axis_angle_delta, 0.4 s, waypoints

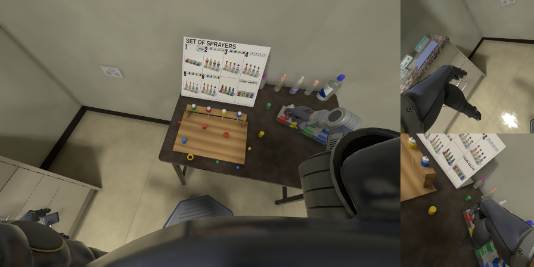R 384 -497 108, 1 -1 -100, 100 -1 1, 26, tips 16 18 107, 17 75 107, 6 43 74, -10 40 66, -22 39 59. L 179 430 165, 0 0 -100, -77 -64 0, 96, tips 15 12 123, 21 -106 124, 4 -106 125, -13 -107 122, -28 -104 102. Base. Camera 94 -15 742, 46 -10 -88, -21 -98 0

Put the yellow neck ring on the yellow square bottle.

right position: -0.5 14.6 -1.7; rotation: 0.01 0.03 1.00 19.4; gripper: 2.7; thumb: 0.0 -0.1 0.0; index: 0.0 0.0 0.0; middle: 0.0 0.0 0.0; ring: 0.0 0.0 0.0; little: 0.1 0.0 0.0
left position: 0.0 0.0 0.0; rotation: -0.95 -0.26 -0.15 0.1
base: 0.0 0.0 0.0
